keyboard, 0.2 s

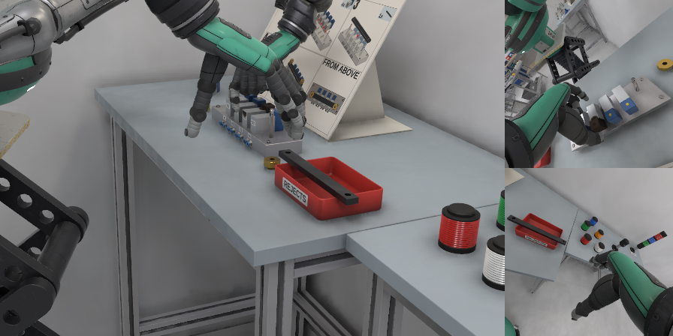R -5 280 851, 0 100 0, 98 0 18, 96, tips 15 -12 123, 21 106 124, 4 106 125, -13 107 122, -28 104 102. L 20 398 1349, 0 100 0, 91 0 42, 51, tips 15 -2 124, 15 -92 126, 6 -44 75, -10 -40 66, -21 -39 60. Camera 466, 1 36 93, 100 -2 0

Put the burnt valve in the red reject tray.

L> d1 f7 x7 thumb 0 -7 0 index 0 5 0 middle 0 0 -1
